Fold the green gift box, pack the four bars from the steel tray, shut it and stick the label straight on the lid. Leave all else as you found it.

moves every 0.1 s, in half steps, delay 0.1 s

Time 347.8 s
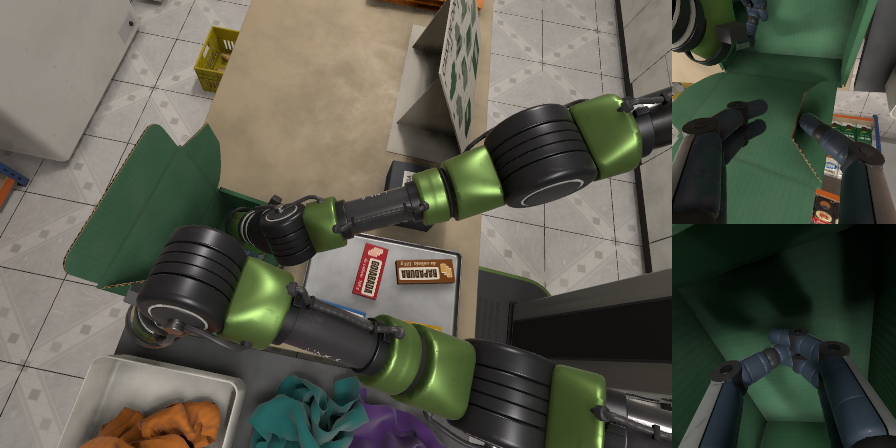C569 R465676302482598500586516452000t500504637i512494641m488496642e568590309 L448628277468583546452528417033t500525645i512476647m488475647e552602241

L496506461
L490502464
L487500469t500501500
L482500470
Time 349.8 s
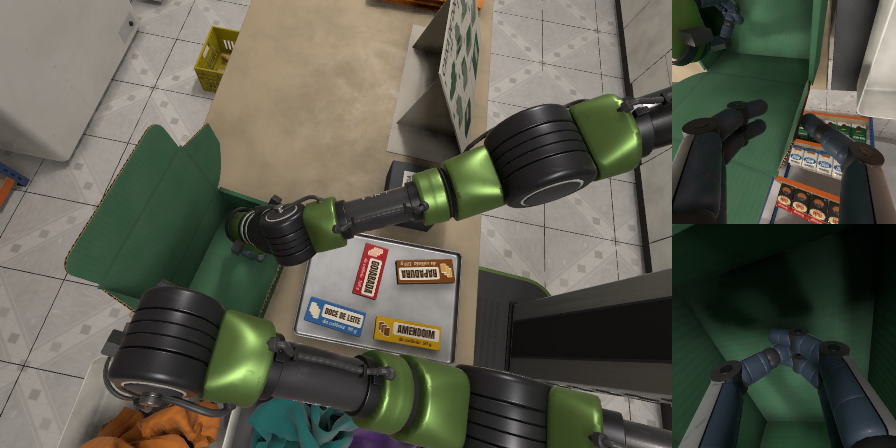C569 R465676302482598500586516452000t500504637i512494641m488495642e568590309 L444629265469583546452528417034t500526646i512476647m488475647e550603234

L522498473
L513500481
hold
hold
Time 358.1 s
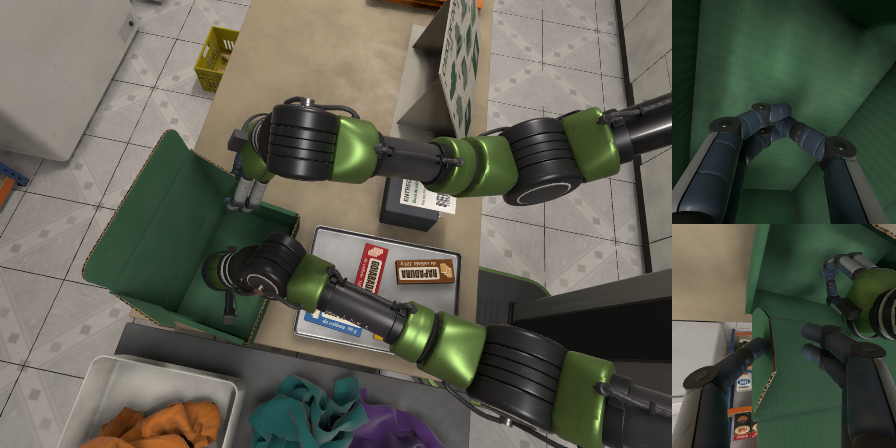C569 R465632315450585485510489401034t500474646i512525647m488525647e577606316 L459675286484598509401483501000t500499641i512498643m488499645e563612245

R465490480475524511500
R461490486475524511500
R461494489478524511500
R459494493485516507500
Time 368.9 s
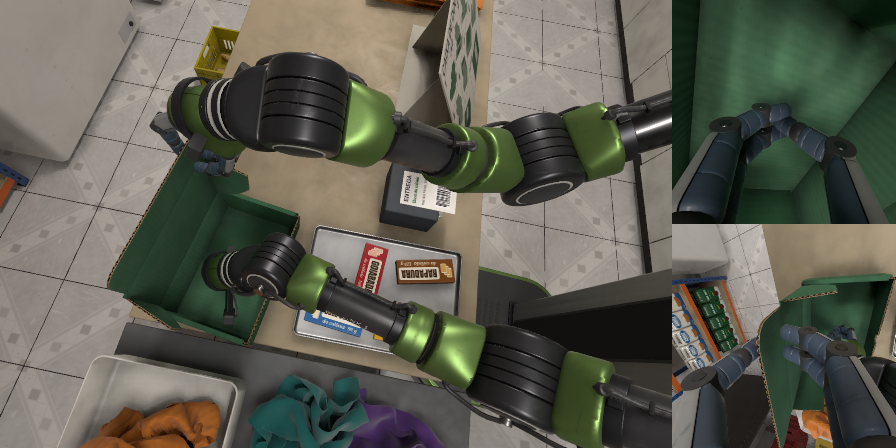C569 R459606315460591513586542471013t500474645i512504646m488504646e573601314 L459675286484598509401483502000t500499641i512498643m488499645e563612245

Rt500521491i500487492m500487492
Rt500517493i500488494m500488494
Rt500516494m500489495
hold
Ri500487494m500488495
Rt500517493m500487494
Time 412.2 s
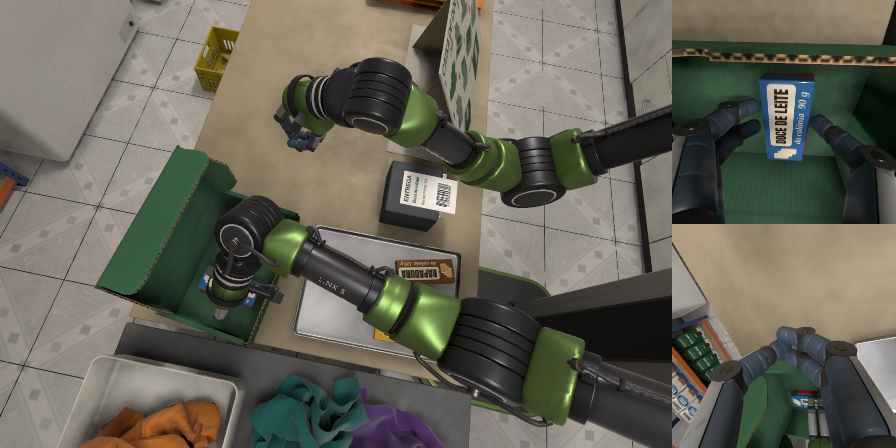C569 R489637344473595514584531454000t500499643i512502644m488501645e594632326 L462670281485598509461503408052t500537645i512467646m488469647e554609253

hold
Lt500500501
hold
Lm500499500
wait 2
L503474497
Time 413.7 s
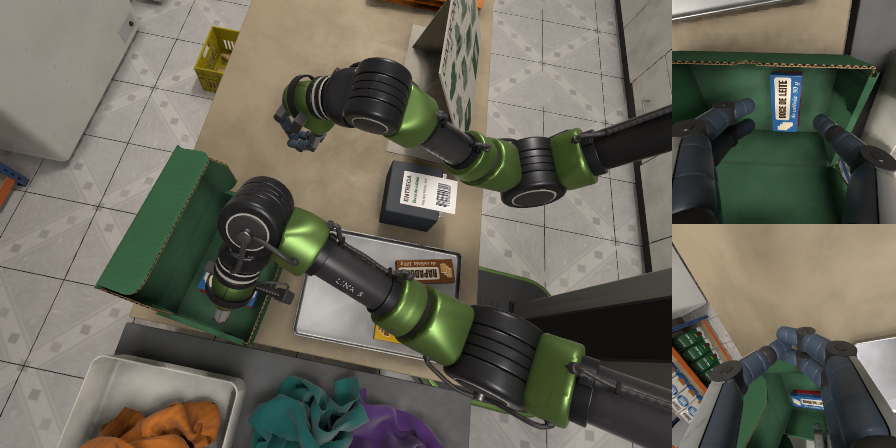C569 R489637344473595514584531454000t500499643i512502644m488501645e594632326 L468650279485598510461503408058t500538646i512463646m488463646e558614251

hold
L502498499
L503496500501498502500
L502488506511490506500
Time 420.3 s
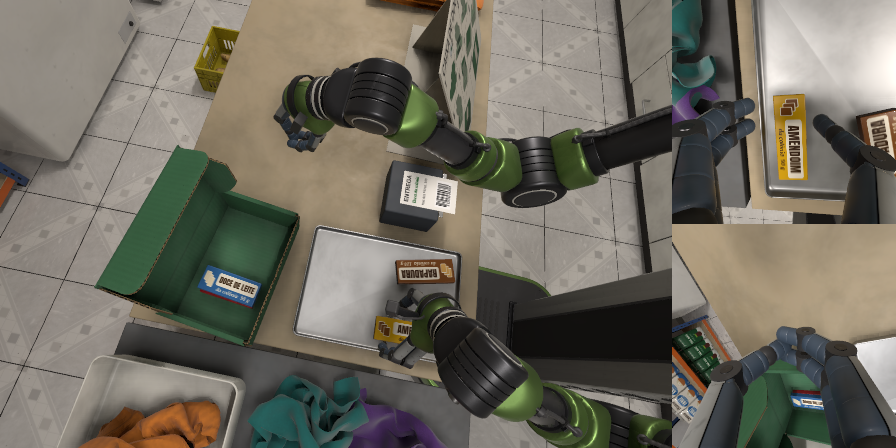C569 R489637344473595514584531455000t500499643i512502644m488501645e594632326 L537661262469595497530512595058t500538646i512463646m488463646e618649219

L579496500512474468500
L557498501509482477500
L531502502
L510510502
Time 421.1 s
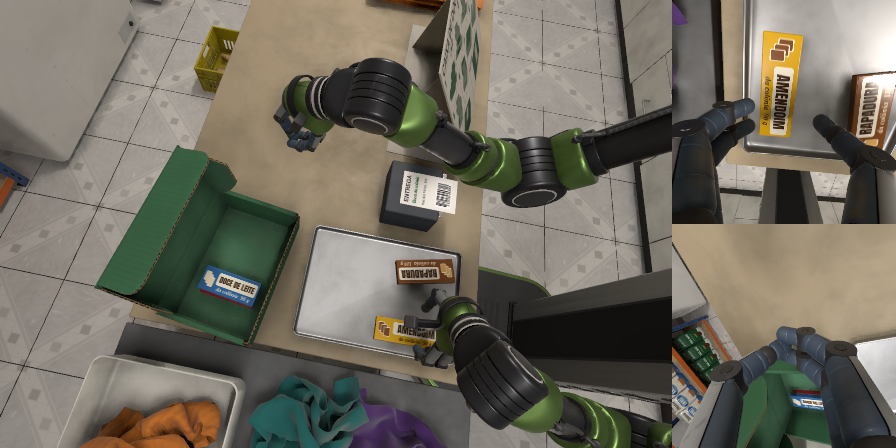C569 R489637344473595514584531454000t500499643i512502644m488501645e594632326 L551664262488599502515500599058t500538646i512463646m488463646e626650216

hold
L498512501
L496524501
L496532501
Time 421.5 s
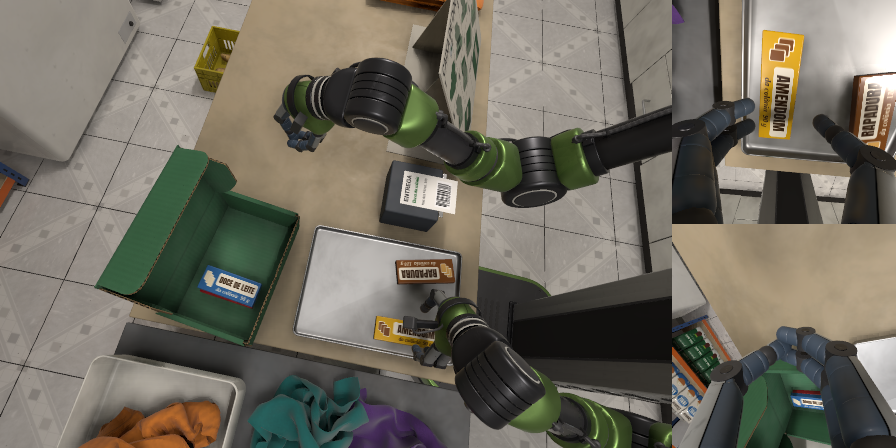C569 R489637344473595514584531455000t500499643i512502644m488501645e594632326 L550665262488599502515500599058t500538646i512463646m488463646e626650216

L496530501
L497524500
L500518500
L501514502
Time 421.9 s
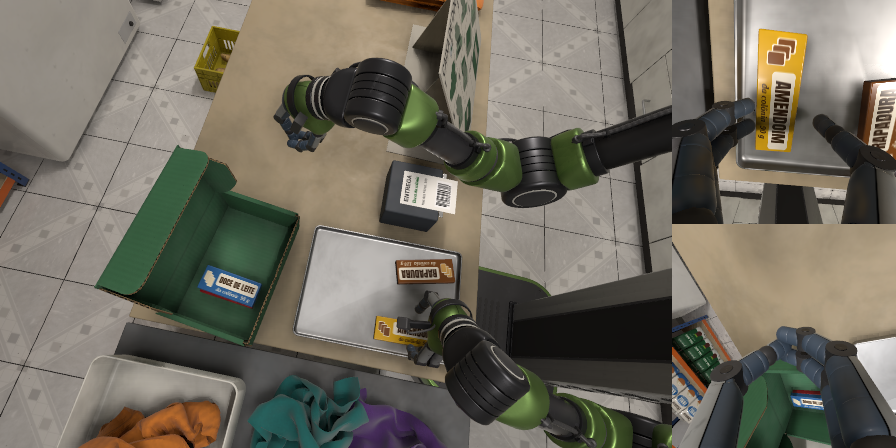C569 R489637344473595514584531455000t500499643i512502644m488501645e594632326 L549671262488599502515500599058t500538646i512463646m488463646e628649216

L504512502
L503512503
L502512506
hold
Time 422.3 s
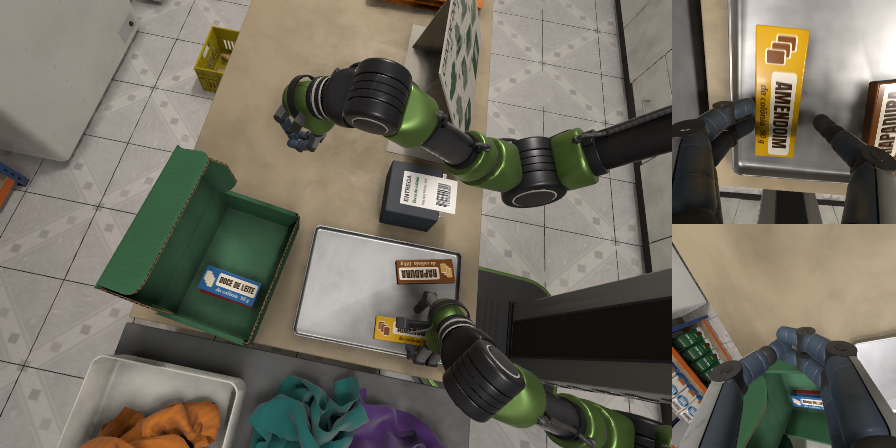C569 R489637344473595514584531455000t500499643i512502644m488501645e594632326 L550673262488599502515500599058t500538646i512463646m488463646e629649215

hold
hold
Lt500496500i500504500m500504500
Lt500495500i500505500m500505500
Lt500495500i500505500
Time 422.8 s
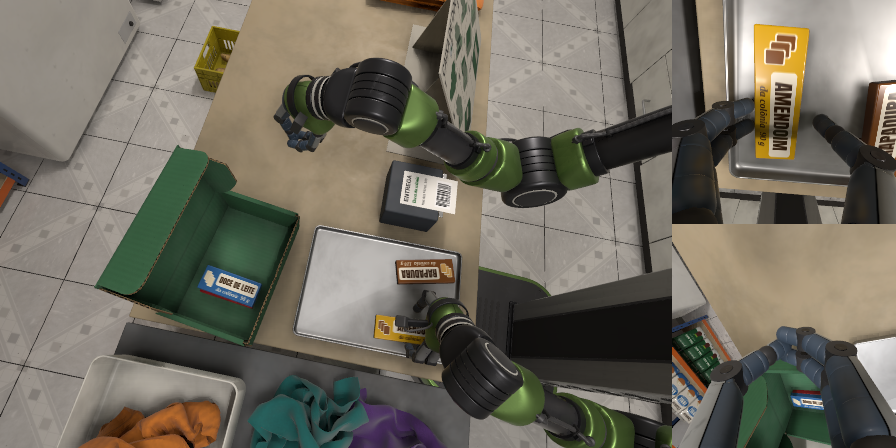C569 R489637344473595514584531455000t500499643i512502644m488501645e594632326 L550674263488599502515500599058t500538646i512463646m488462646e629649215

Lt500495500i500505500m500505500
Lt500495500i500505500m500505500
Lt500494500i500505500m500505500
Lt500494500i500505500m500505500
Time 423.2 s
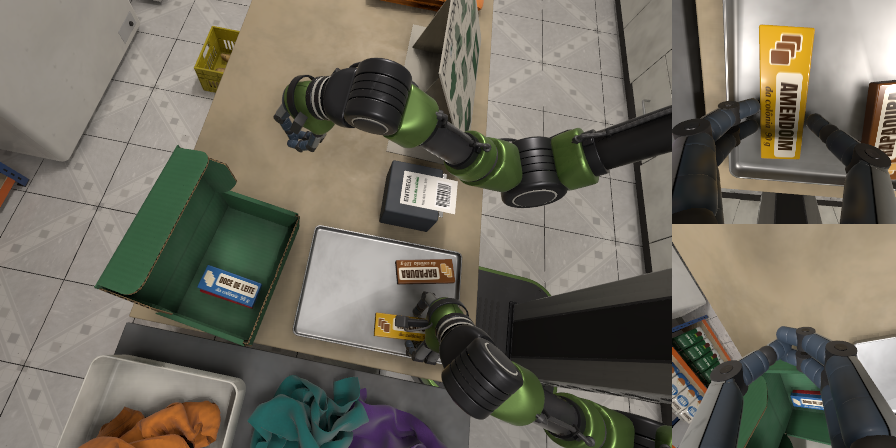C569 R489637344473595514584531455000t500499643i512502644m488501645e594632326 L550674263488599502515500599046t500531646i512469647m488467646e629649215

Lt500499500i500499500m500505500
L503502500i500500499m500505500
Lt500495499i500504499m500502500
Lt500488497i500509499m500506499
Lt500482495i500513498m500511498
Lt500482494i500515497m500513497
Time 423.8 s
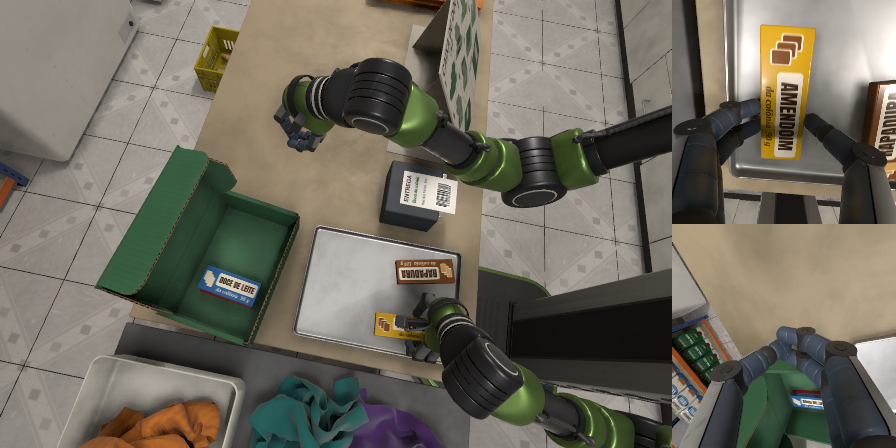C569 R489637344473595514584531455000t500499643i512502644m488501645e594632326 L550674263488599502515500599041t500528646i512469647m488470646e629649215

hold
L503498500
L502488499t500484495m500514497
L502476499
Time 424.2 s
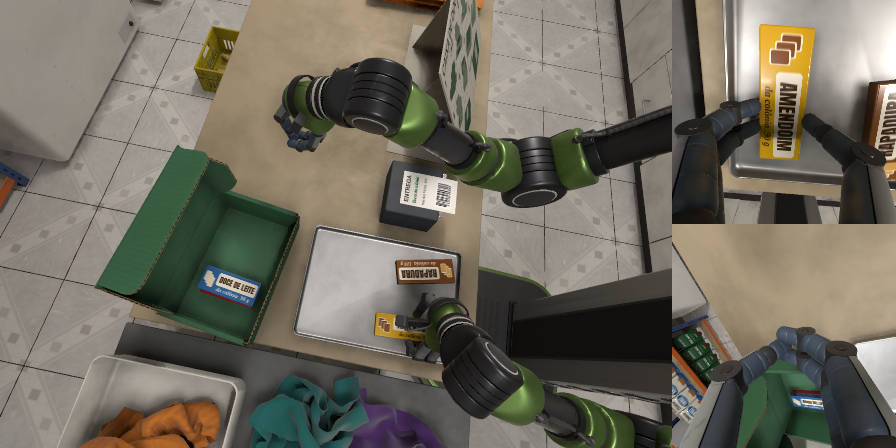C569 R489637344473595514584531455000t500499643i512502644m488501645e594632326 L550674263488599502515500599040t500526645i512469647m488470646e629649215

L497462500
L496458501
L496468501
hold
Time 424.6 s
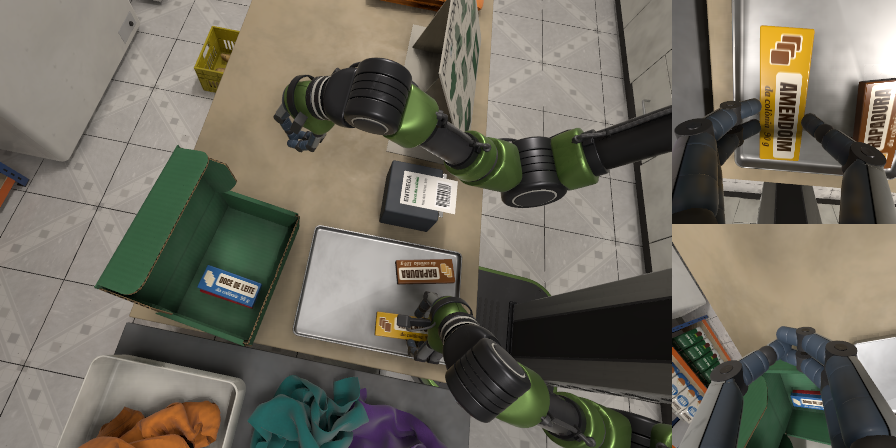C569 R489637344473595514584531455000t500499643i512502644m488501645e594632326 L549668263488599502515500599040t500526645i512469647m488470646e626650216

hold
hold
L488482505498502501500
L472468511500506503500
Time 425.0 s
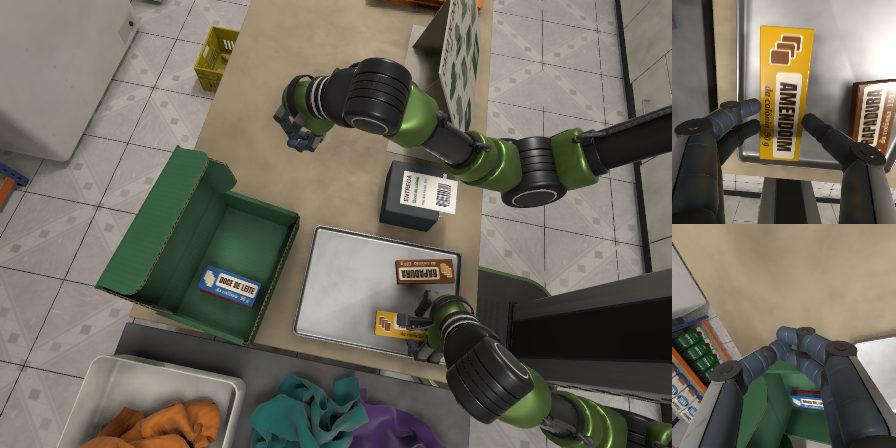C569 R489637344473595514584531455000t500499643i512502644m488501645e594632326 L549667263488599502515500599040t500526645i512469647m488470646e625650216

L462456514500508503500
L458454518500508503500
L441456527501508504500
L422460538501510504500
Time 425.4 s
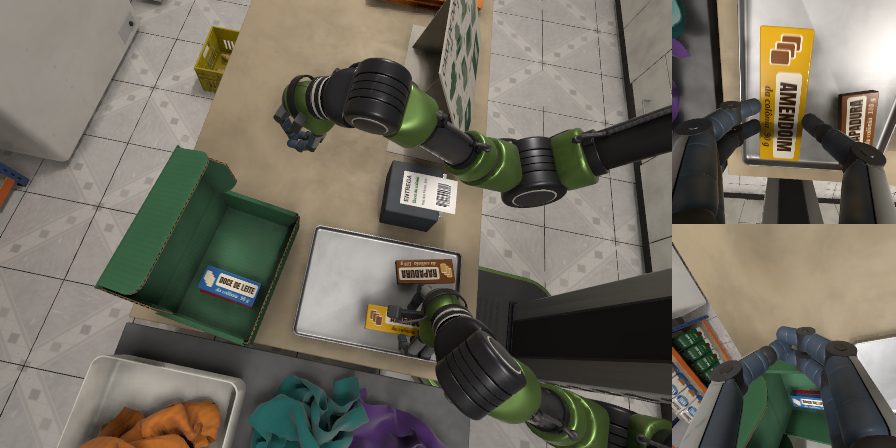C569 R489637344473595514584531455000t500499643i512502644m488501645e594632326 L543660265487599502519500598040t500526645i512469647m488470646e616649220

L409460547501510504500
L404460554501512504500
L404466557501512504500
L404472557502512506500
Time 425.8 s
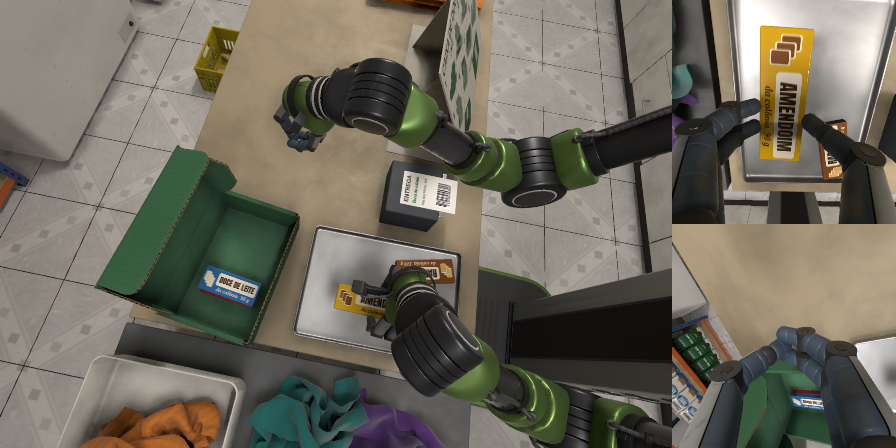C569 R489637344473595514584531455000t500499643i512502644m488501645e594632326 L527653273485599504525500597040t500526645i512469647m488470646e598646227

L404478557502512506500
L401482557502512506500
L398486556
L395492556
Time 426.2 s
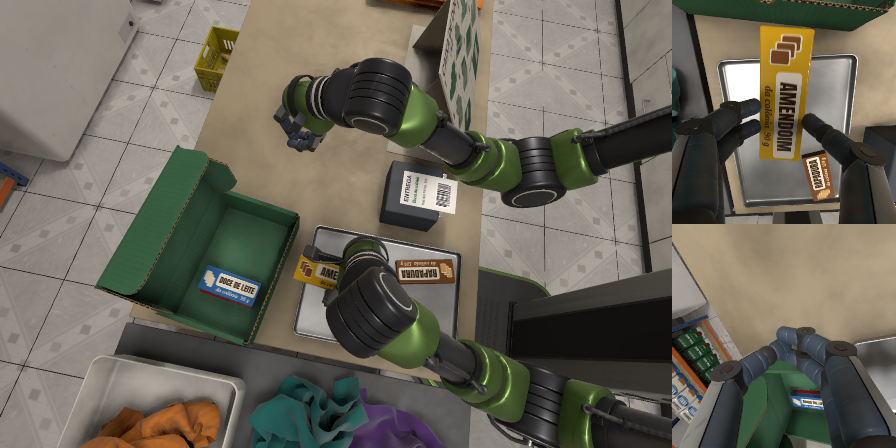C569 R489637344473595514584531455000t500499643i512502644m488501645e594632326 L509649283483598506533500595040t500526645i512469647m488470646e582638235

L393494553
L393496550
L403500541
L418502534500500500500
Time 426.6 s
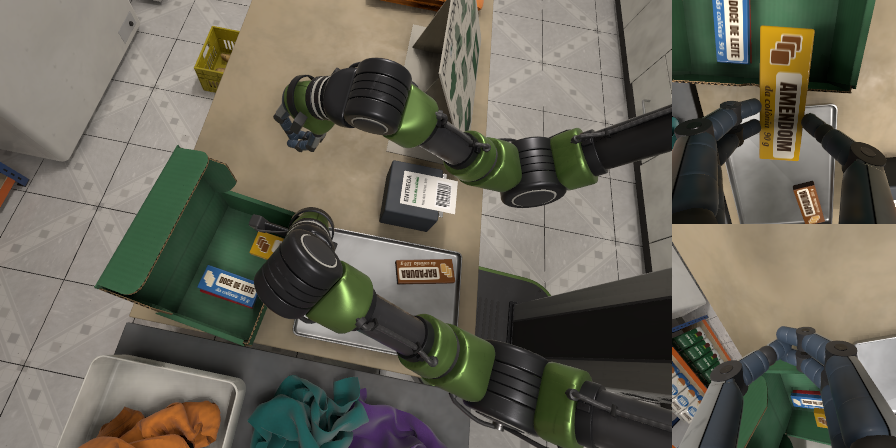C569 R489637344473595514584531455000t500499643i512502644m488501645e594632326 L489648293483598506534500594040t500526645i512469647m488470646e566626242

L429504527
L433506523500500500500
L448524516500500500500
L464542510499500498500
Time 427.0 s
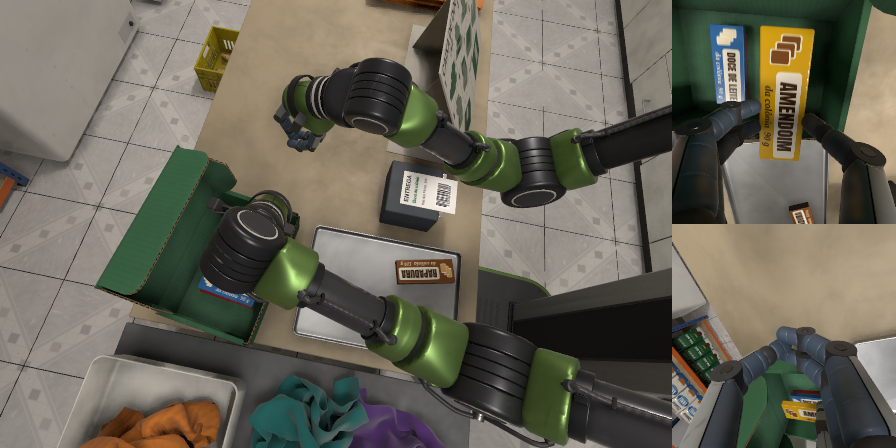C569 R489637344473595514584531455000t500499643i512502644m488501645e594632326 L475649299484599506534500594040t500526645i512469647m488470646e555614246

L481556503
L493556501500500500500
L500556500
L500552500
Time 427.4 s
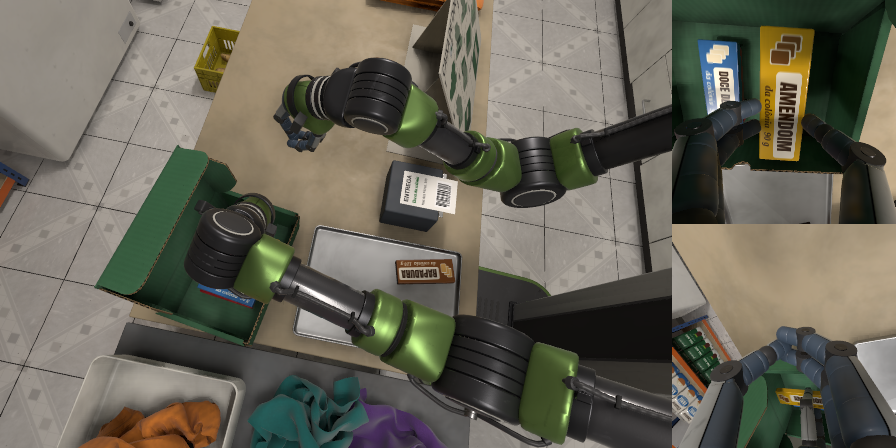C569 R489637344473595514584531454000t500499643i512502644m488501645e594632326 L469658301485599505535500594040t500526645i512469647m488470646e552609248

L502534499
L502514499
hold
hold
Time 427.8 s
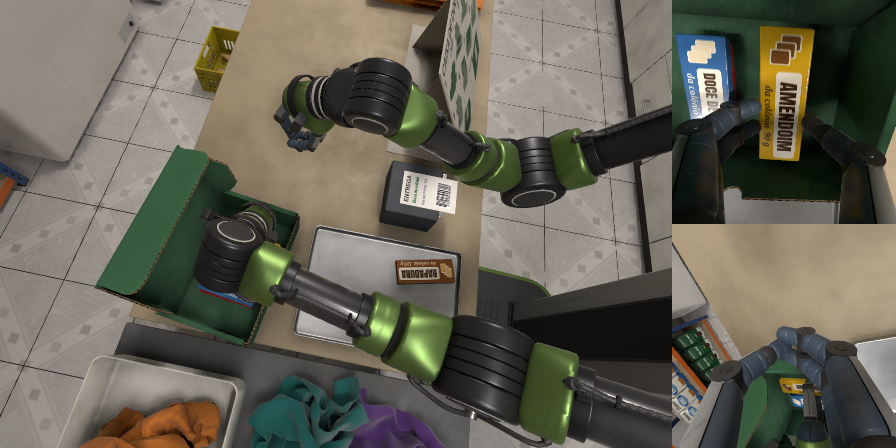C569 R489637344473595514584531454000t500499643i512502644m488501645e594632326 L469665301485599505535500594040t500526645i512469647m488470646e552609247

hold
Lt500485496i500516496
hold
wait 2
L502510499
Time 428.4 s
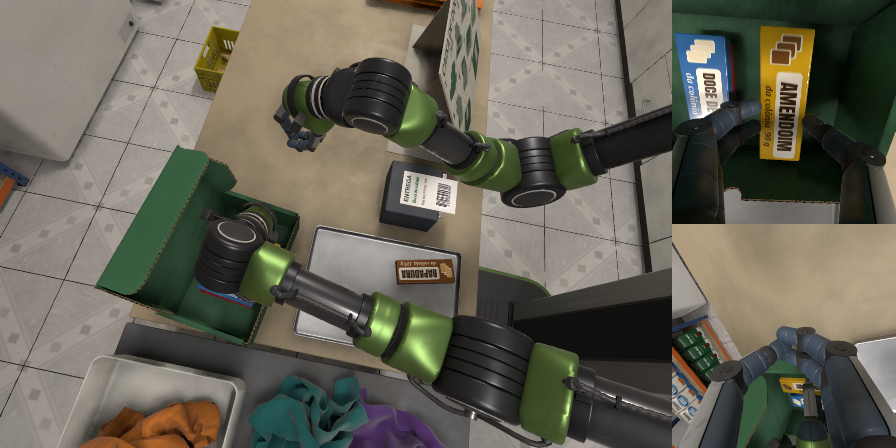C569 R489637344473595514584531454000t500499643i512502644m488501645e594632326 L469665301485599505535500594040t500527645i512470647m488470646e552609247

L500524500500500497500
L496534501
L494534502500500497500
L500528500499500498500
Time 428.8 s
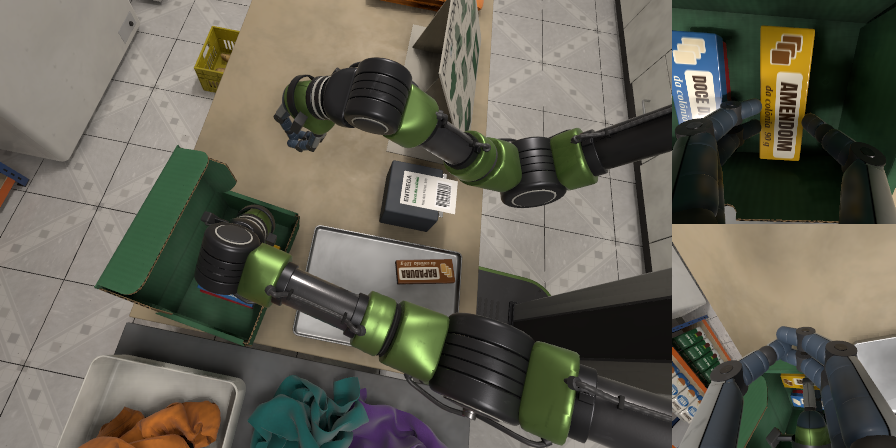C569 R489637344473595514584531454000t500499643i512502644m488501645e594632326 L468670301486599505535500594040t500527645i512470647m488470646e550606248

L504518499
hold
hold
hold
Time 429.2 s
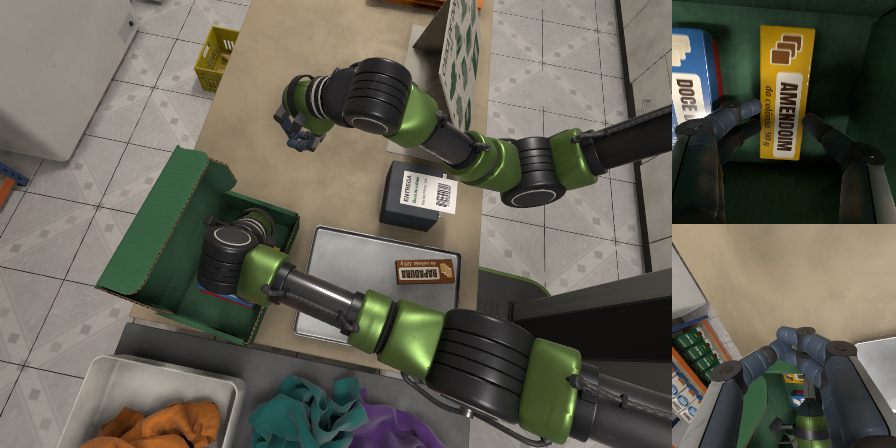C569 R489637344473595514584531455000t500499643i512502644m488501645e594632326 L468674301487599505535500594040t500527645i512470647m488470646e548603249

Lt500488497i500512498m500510498
Lt500496499i500504499m500504499
Lt500501500i500499500m500499500
Lt500502500i500498500m500498500
Lt500503500i500497500m500497500
Lt500504500i500496500m500496500
Lt500506500i500496500m500496500
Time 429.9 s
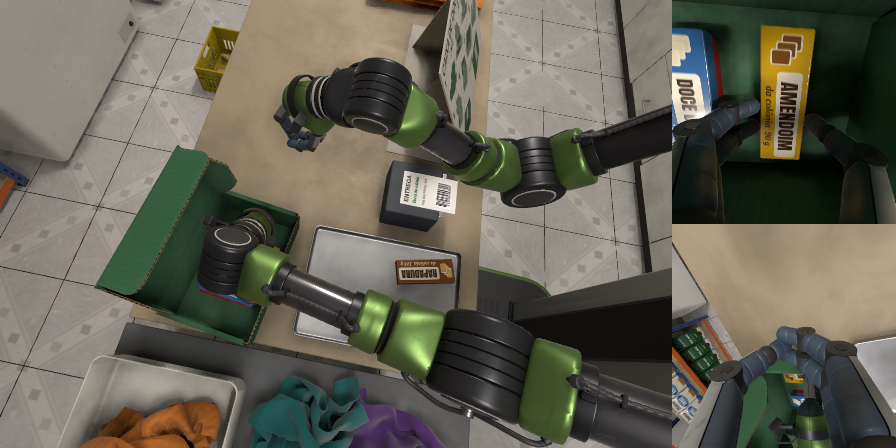C569 R489637344473595514584531454000t500499643i512502644m488501645e594632326 L468674301487599505535500594045t500530646i512468647m488468646e548603249

Li500499500m500498500
hold
hold
hold
hold
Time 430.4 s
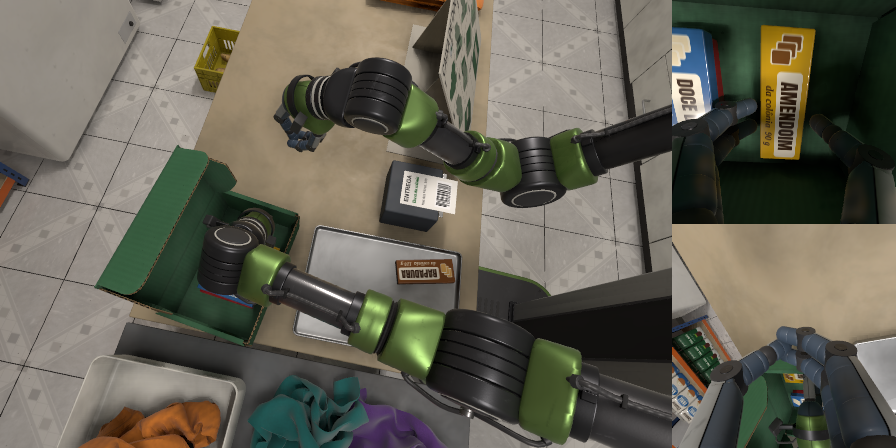C569 R489637344473595514584531454000t500499643i512502644m488501645e594632326 L468674301487599505535500594053t500535646i512465647m488465646e548603249

L504480499
L506460500
L506446500
L506442500
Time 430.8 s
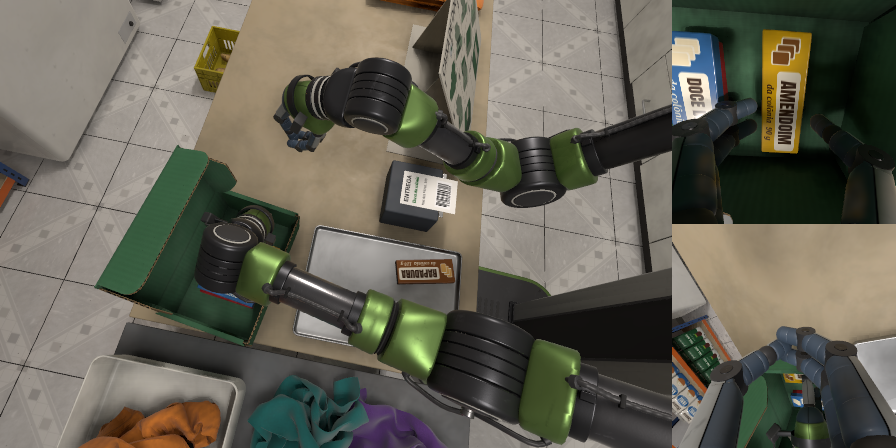C569 R489637344473595514584531454000t500499643i512502644m488501645e594632326 L468670301487599505535500594053t500535646i512465647m488465646e549605249

L509438498
L512434492
L518430490
L519434489
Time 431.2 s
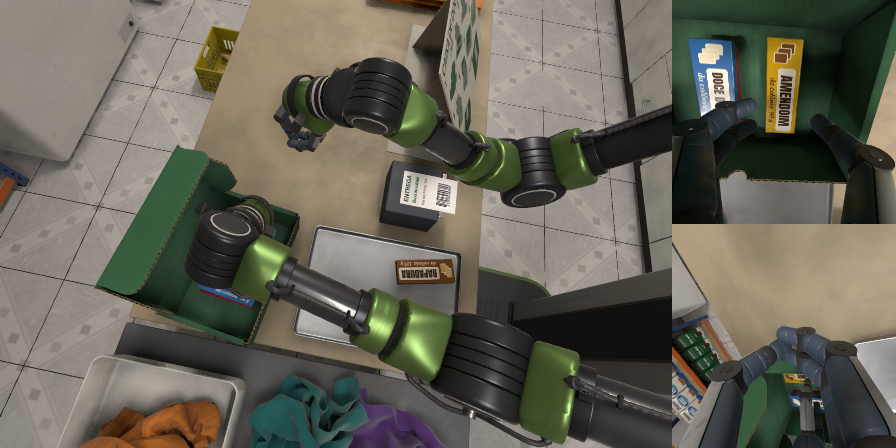C569 R489637344473595514584531454000t500499643i512502644m488501645e594632326 L469658301486599505535500594053t500535646i512465647m488465646e551607248

L515454493
hold
hold
L502498499
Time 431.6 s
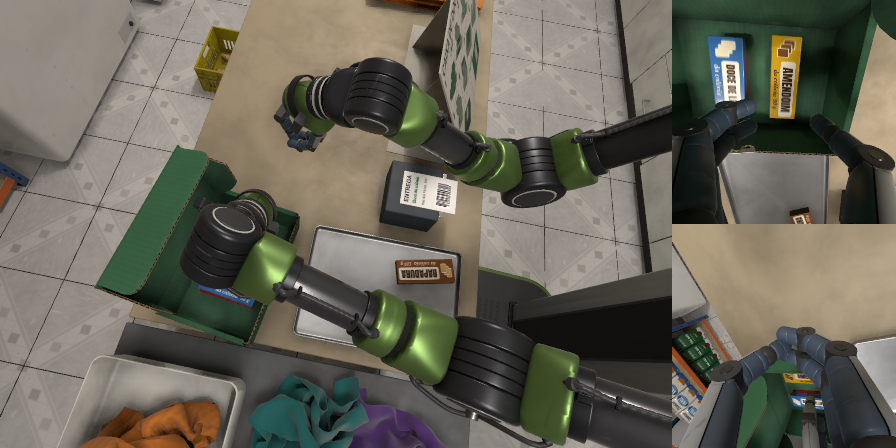C569 R489637344473595514584531454000t500499643i512502644m488501645e594632326 L471651300487599505535500594053t500535646i512465647m488465646e552609247

hold
L509496498t500504500i500496500m500496500
L536490496500494500500
L567484492500490500500
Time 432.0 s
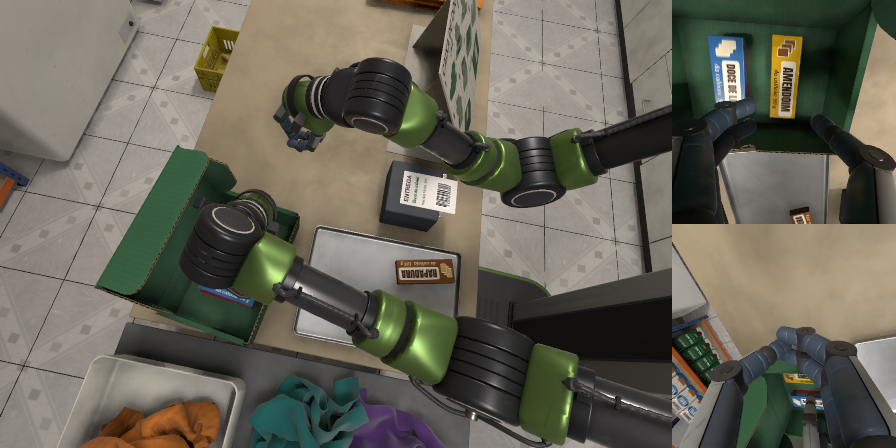C569 R489637344473595514584531454000t500499643i512502644m488501645e594632326 L472651300487599505534500594057t500537646i512464647m488464646e552609247

L592482487500486500500
L598482484500486500500
L596492486500486497500
L590502488500488497500
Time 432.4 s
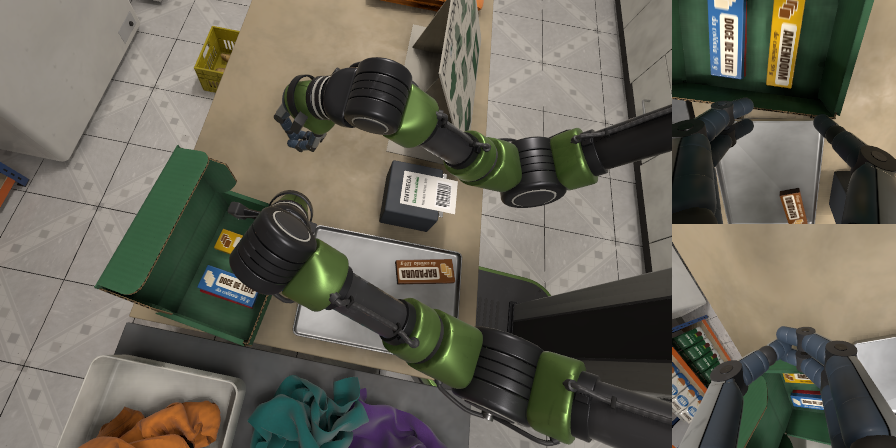C569 R489637344473595514584531454000t500499643i512502644m488501645e594632326 L487648298486599504527500596061t500539646i512462647m488462646e563622245

L589506489500488497500
L590506491499488498500
L593504491499488498500
L593506488499488498500
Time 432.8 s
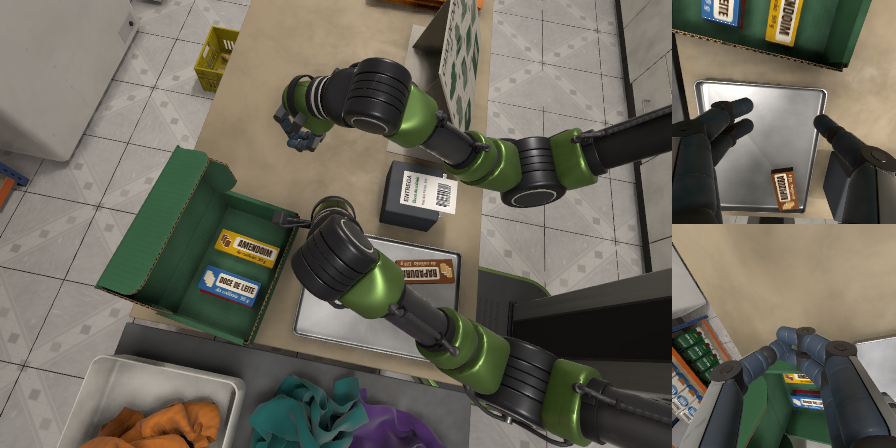C569 R489637344473595514584530454000t500499643i512502644m488501645e594632326 L503649296487599503519500598061t500539646i512462647m488462646e574632242

L594510490499488498500
L596516491499488498500
L594518493500488497500
L593516494502488499500
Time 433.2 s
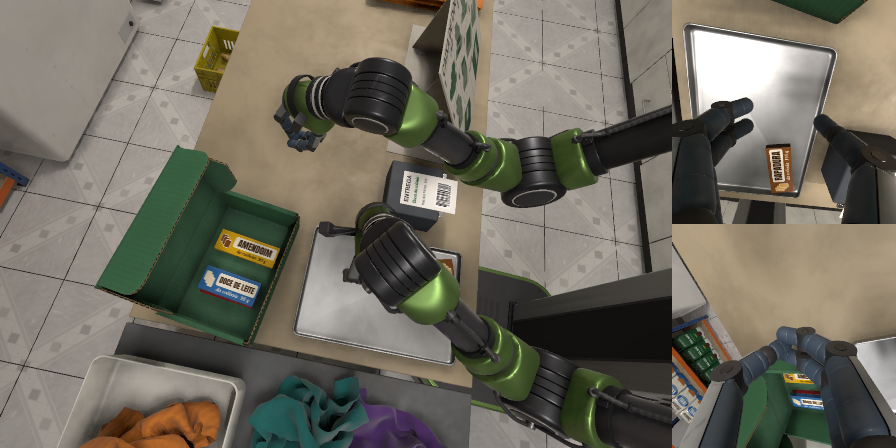C569 R489637344473595514584531454000t500499643i512502644m488501645e594632326 L520651294487599501511500599061t500539646i512462647m488462646e587640238

L591516492500488500500
L590518488499490498500
L589522489499490498500
L586526492
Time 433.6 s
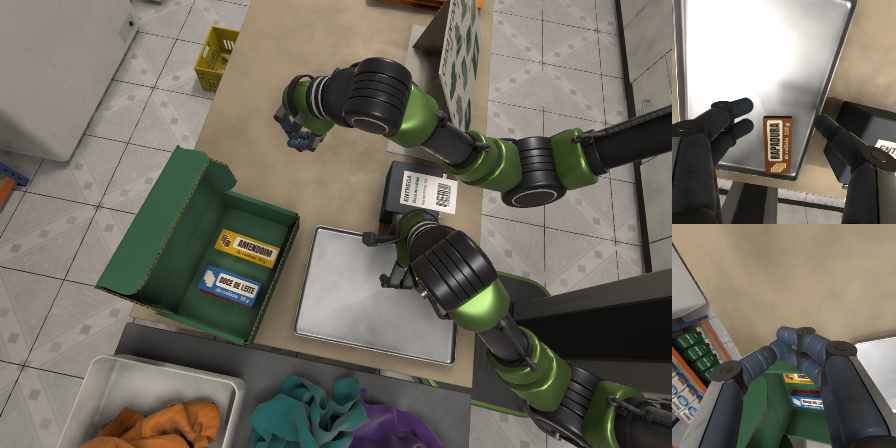C569 R489637344473595514584531454000t500499643i512502644m488501645e594632326 L536655293487599501504500600061t500539646i512462647m488462646e600645233

L585528495500494500500
L584528493502494499500
L584528493502494499500
L581526493500494500500
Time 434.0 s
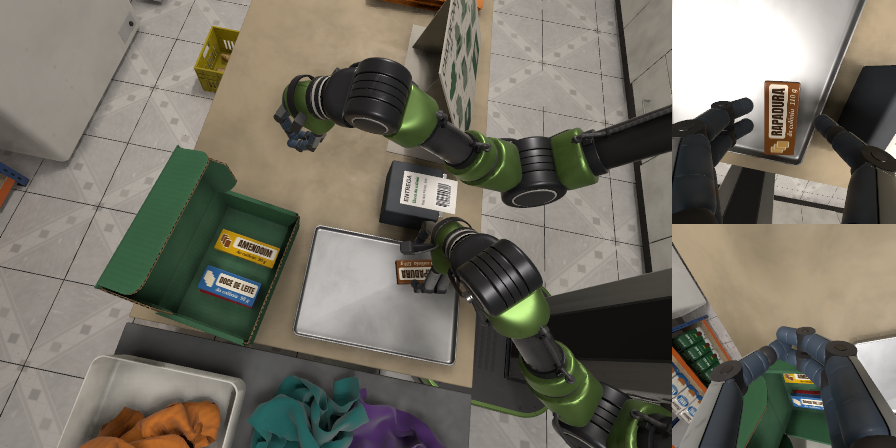C569 R489637344473595514584531454000t500499643i512502644m488501645e594632326 L551660292487599500500500600061t500539646i512462647m488462646e613649226

L557518496
hold
hold
hold
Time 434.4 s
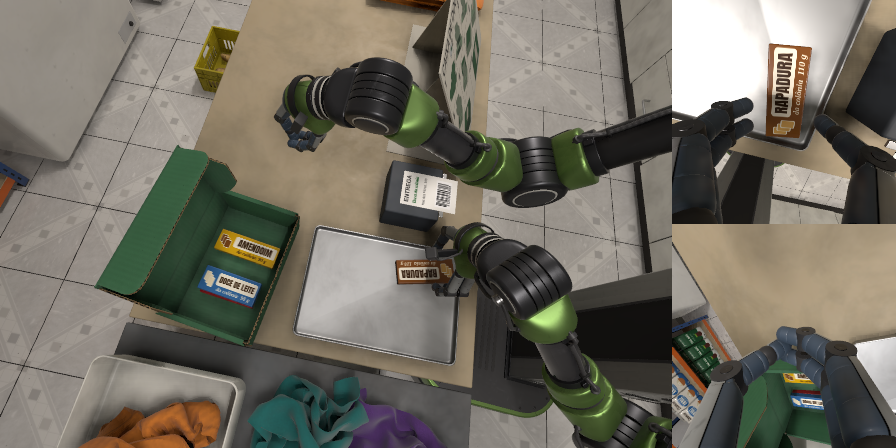C569 R489637344473595514584531455000t500499643i512502644m488501645e594632326 L560663291487599500498500600061t500539646i512462647m488462646e621650220

hold
hold
L503500500
hold
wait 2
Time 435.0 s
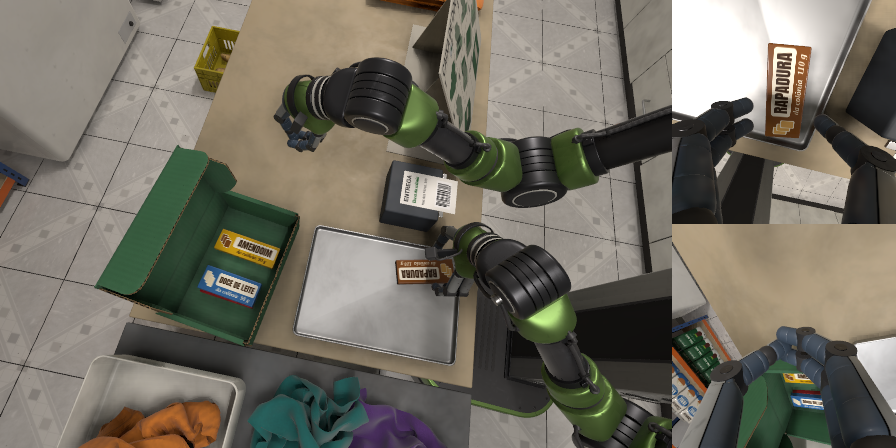C569 R489637344473595514584531455000t500499643i512502644m488501645e594632326 L560663291487599500498500600061t500539646i512462647m488462646e621650220

L500518500
L499534498
L497546497
L499544496
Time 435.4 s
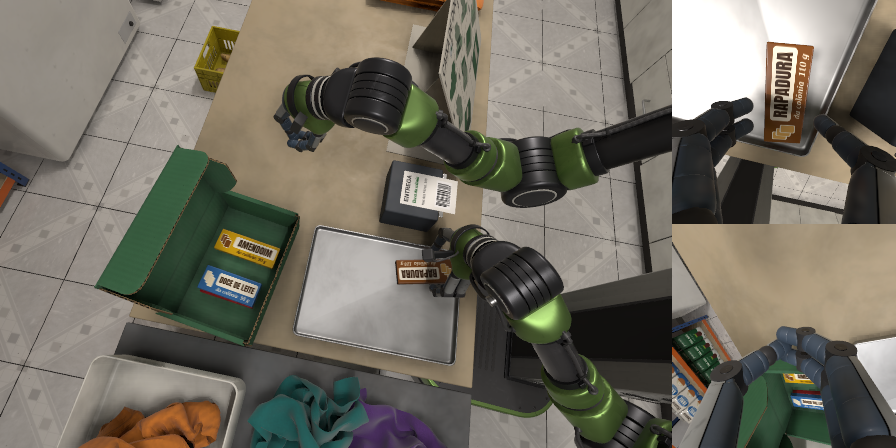C569 R489637344473595514584531454000t500499643i512502644m488501645e594632326 L560667291488599500498500600061t500539646i512462647m488462646e622650219

L500536497
L502522499
L501514502
L503510500
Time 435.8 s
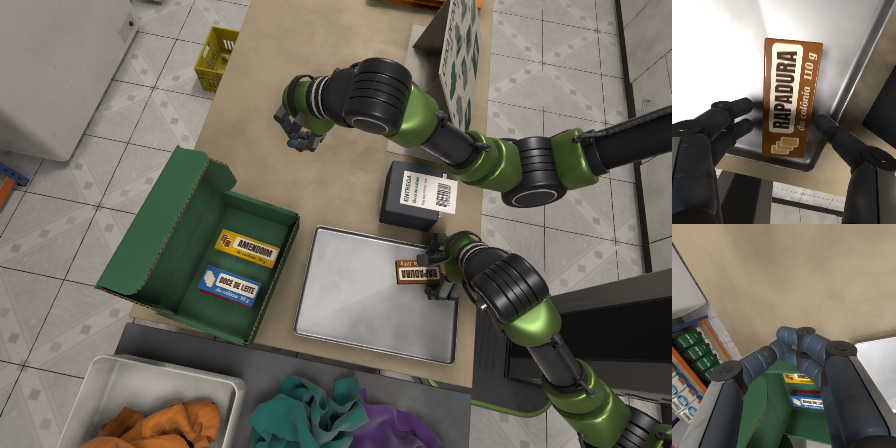C569 R489637344473595514584531455000t500499643i512502644m488501645e594632326 L560673291487599500498500600061t500539646i512462647m488462646e624650217

hold
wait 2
Lt500495500i500505500m500505501
hold
Lt500495500i500505500
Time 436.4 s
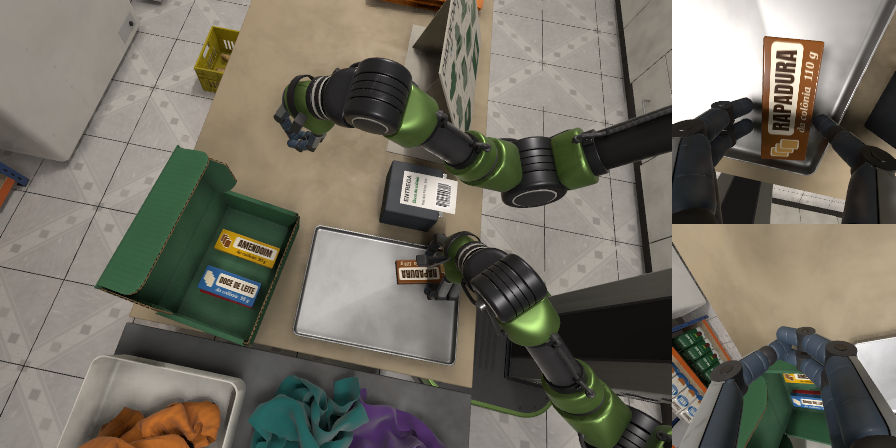C569 R489637344473595514584531454000t500499643i512502644m488501645e594632326 L560674291487599499498500600059t500538646i512462647m488462646e624650216

L501502502502500499500t500495500i500505500m500505500
Lt500495500i500505500m500505500
Lt500495500i500505500m500501500
Lt500497499i500503499m500502499
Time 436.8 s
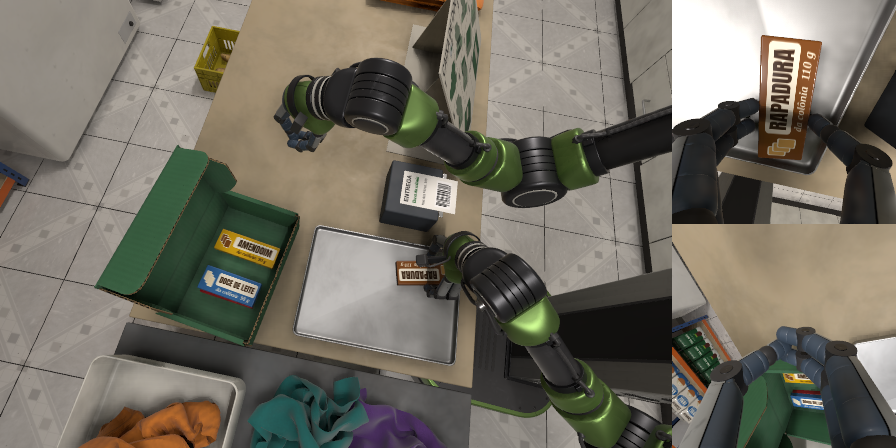C569 R489637344473595514584531455000t500499643i512502644m488501645e594632326 L560674291488599499498500600050t500533646i512468647m488464647e624650217

Lt500491497i500508498m500508499
L502502499t500485496i500513497m500513498
Lt500484496i500515497
Lt500484496i500517497m500511499
hold
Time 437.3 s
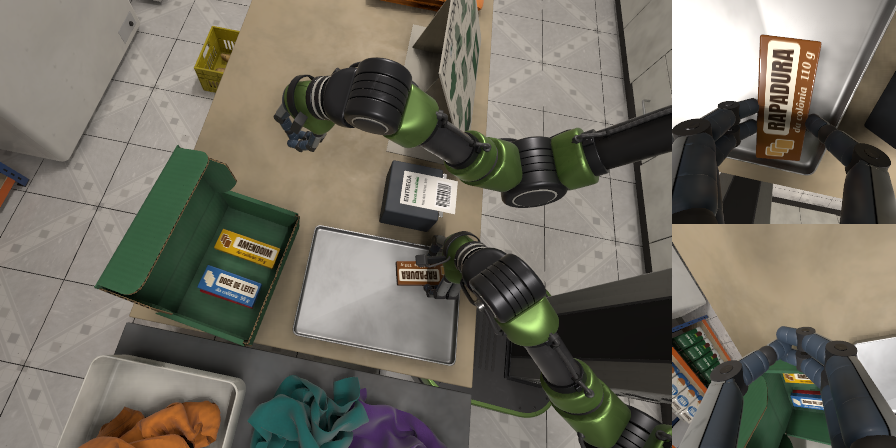C569 R489637344473595514584531454000t500499643i512502644m488501645e594632326 L560674291488599500498500600045t500529645i512468647m488467646e624650216

hold
L503488500i500517496
L504476499
L497464497501502502500
L493462495
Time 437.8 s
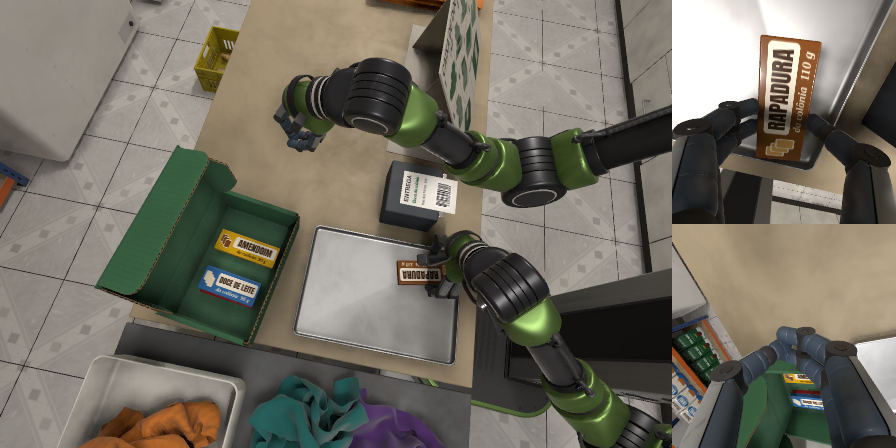C569 R489637344473595514584531454000t500499643i512502644m488501645e594632326 L560671291488599500498500600045t500530645i512468647m488467646e624650217

L492472497
L496484498500502500500
hold
hold
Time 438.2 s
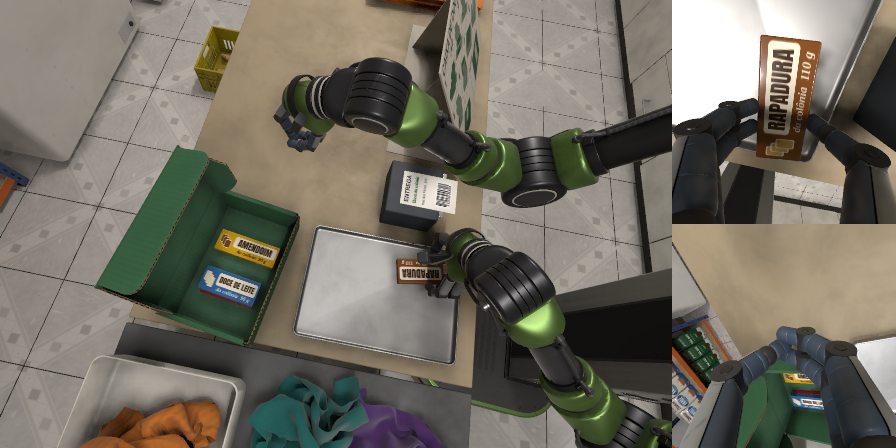C569 R489637344473595514584531454000t500499643i512502644m488501645e594632326 L559667290488599500499500600045t500530645i512468647m488467646e622650219

hold
L497484497498502501500
L488470495500504503500
L466456498500508503500
L446450502500510503500
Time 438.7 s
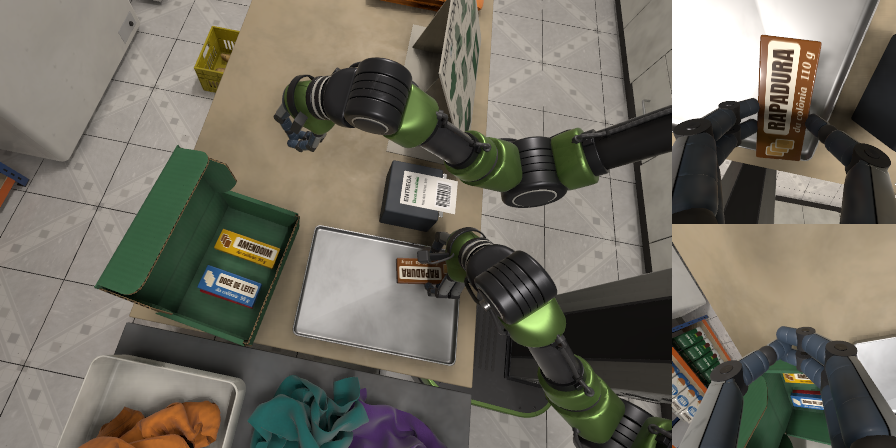C569 R489637344473595514584531455000t500499643i512502644m488501645e594632326 L558665290487599500501500600045t500530645i512468647m488468646e621650220

L429448503500512503500
L420452503500512503500
L412460502500514503500
L406470505500516503500
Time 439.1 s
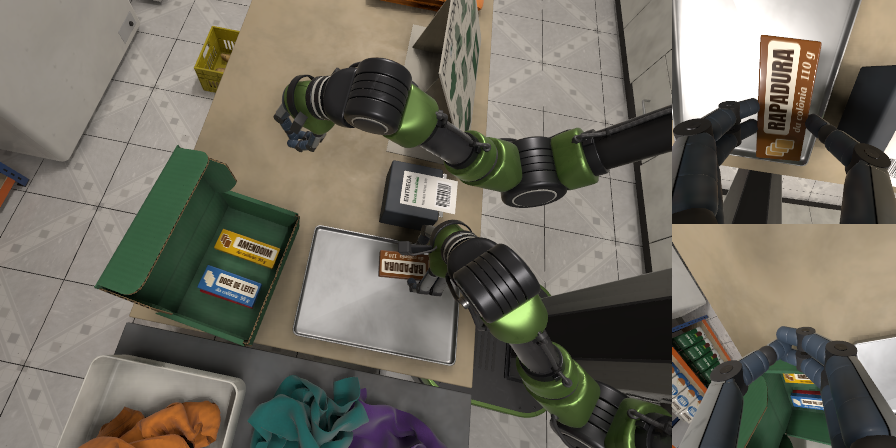C569 R489637344473595514584531454000t500499643i512502644m488501645e594632326 L546656290486599501508500600045t500529645i512468647m488468646e610648227

L400474507501518504500
L399476508501518504500
L397478507501518504500
L399484508501516504500
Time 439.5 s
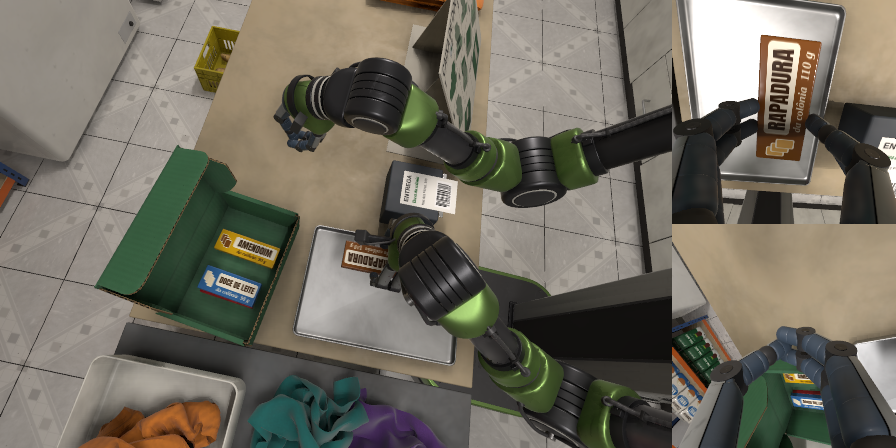C569 R489637344473595514584531455000t500499643i512502644m488501645e594632326 L528652292484599503518500598045t500529645i512468647m488468646e595644234

L397486507501516504500
L397486507501514504500
L397486510501510504500
L398490514
